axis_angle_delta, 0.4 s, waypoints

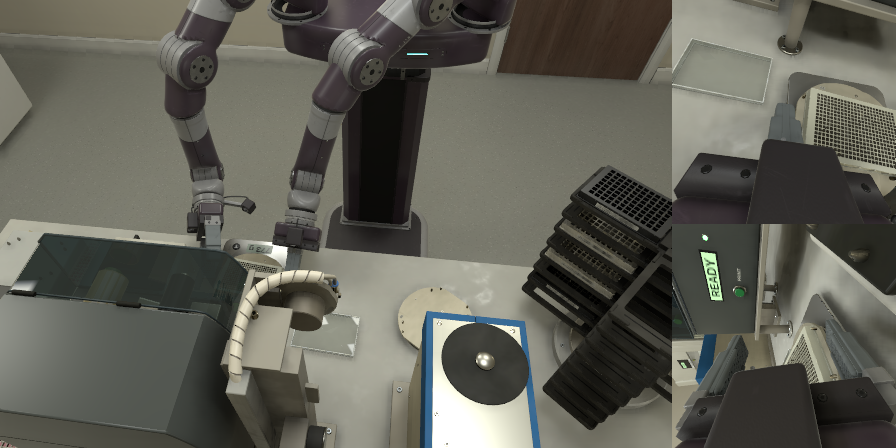R 522 -319 87, 93 26 -25, -15 -36 -92, 94. L 522 -155 48, 83 -6 -55, -4 -100 5, 0. Camera 1043 30 920, -62 -10 -78, -13 99 -2

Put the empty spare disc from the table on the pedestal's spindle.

right position: -0.5 3.7 4.2; rotation: 0.69 -0.20 0.69 1.6
left position: -1.0 5.1 3.6; rotation: -0.15 0.53 0.83 1.0
